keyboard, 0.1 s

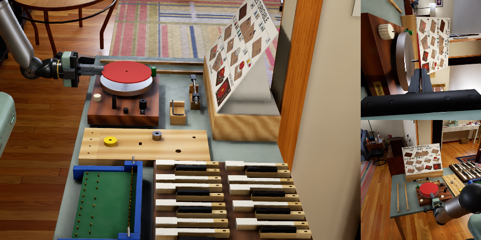R -229 805 1648, 100 0 2, 0 -100 1, 3. Base. Camera 1673, 2 51 86, 100 -5 0

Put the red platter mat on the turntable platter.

> f1 x3
